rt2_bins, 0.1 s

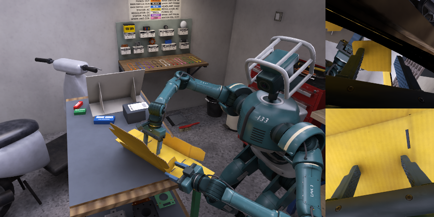R 555 -155 878, 16 9 -98, 48 -88 0, 75. L 526 40 904, 42 -89 -20, 86 46 -22, 56. Base. Camera 822 690 1596, -31 -82 -49, -94 35 1

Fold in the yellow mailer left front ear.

0 128 128 128 128 128 128 80 118 130 133 139 124 128 125 128 128 128
